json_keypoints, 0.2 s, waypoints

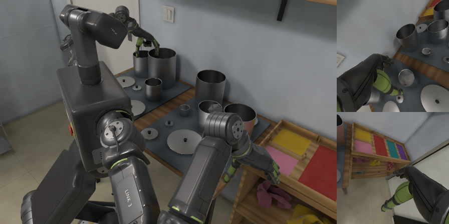R 310 -427 1071, 0 0 -100, 96 -29 0, 96, tips 15 -12 123, 21 106 124, 4 106 125, -13 107 122, -28 104 102. L 379 401 1083, 0 -5 -100, -99 14 -1, 83, tips 15 2 124, 23 -96 125, 6 -96 125, -10 -40 66, -22 -39 60. Base. Camera -101 -727 1611, 39 71 -59, 89 -46 2
{"right": {"points": [309.8, -427.2, 1191.2, 254.5, -409.8, 1071.2, 365.3, -443.9, 1071.1], "thumb": [15.0, -12.0, 123.1], "index": [21.1, 105.6, 124.2], "middle": [4.0, 106.2, 125.3], "ring": [-12.5, 106.7, 121.6], "little": [-28.1, 104.4, 102.2]}, "left": {"points": [378.9, 406.6, 1203.3, 328.1, 408.3, 1082.9, 430.5, 393.5, 1084.0], "thumb": [14.9, 2.3, 124.5], "index": [23.5, -96.1, 125.5], "middle": [5.9, -96.3, 125.3], "ring": [-10.2, -40.3, 66.1], "little": [-21.6, -38.8, 60.0]}, "base": [0.0, 0.0, 0.000]}

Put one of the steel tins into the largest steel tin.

{"right": {"points": [309.9, -427.1, 1190.9, 254.3, -409.6, 1071.1, 365.2, -443.8, 1070.8]}, "left": {"points": [382.9, 409.9, 1198.5, 331.8, 408.4, 1078.3, 434.1, 395.0, 1079.2], "thumb": [15.0, 1.7, 124.2], "index": [23.6, -95.5, 125.8], "middle": [5.9, -96.2, 125.3], "ring": [-10.2, -40.4, 65.9], "little": [-21.4, -38.8, 60.0]}, "base": [0.0, -0.2, 0.000]}
